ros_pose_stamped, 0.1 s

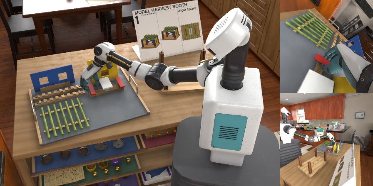R 639 -375 51, -1 3 -100, 82 57 1, 19, tips 15 27 124, 21 61 126, 4 61 125, -12 61 122, -28 58 109. Base. Camera 103 813 1076, 18 -75 -64, -98 -21 -2
pose: {position: {x: 0.6390, y: -0.3752, z: 0.0512}, orientation: {x: -0.466, y: -0.885, z: -0.012, w: 0.014}}
gripper: {position: 0.0190}
thumb: {thumb_x: 0.0155, thumb_y: 0.0274, thumb_z: 0.1242}
index: {index_x: 0.0208, index_y: 0.0614, index_z: 0.1256}
middle: {middle_x: 0.0035, middle_y: 0.0613, middle_z: 0.1253}
ring: {ring_x: -0.0121, ring_y: 0.0606, ring_z: 0.1216}
little: {little_x: -0.0279, little_y: 0.0577, little_z: 0.1090}
base: {forward: 0.0000, left: 0.0000, turn_left: 0.000}

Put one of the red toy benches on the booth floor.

pose: {position: {x: 0.6397, y: -0.3744, z: 0.0522}, orientation: {x: -0.467, y: -0.884, z: -0.012, w: 0.013}}
gripper: {position: 0.0045}
thumb: {thumb_x: 0.0170, thumb_y: 0.0455, thumb_z: 0.1191}
index: {index_x: 0.0203, index_y: 0.0490, index_z: 0.1215}
middle: {middle_x: 0.0040, middle_y: 0.0559, middle_z: 0.1231}
ring: {ring_x: -0.0118, ring_y: 0.0575, ring_z: 0.1206}
little: {little_x: -0.0276, little_y: 0.0581, little_z: 0.1090}
